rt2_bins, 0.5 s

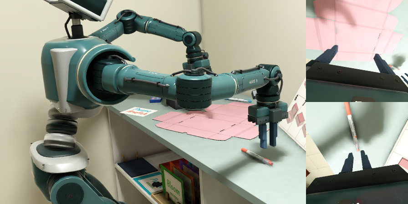R 458 -433 870, -1 0 -100, 100 -1 -1, 23. L 512 53 936, 2 -16 -99, 30 -94 16, 110. Base. Camera -323 -1408 1338, 38 89 -25, 91 -41 -8

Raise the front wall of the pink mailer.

0 128 128 128 128 128 128 201 145 121 76 157 133 141 0 128 128 128
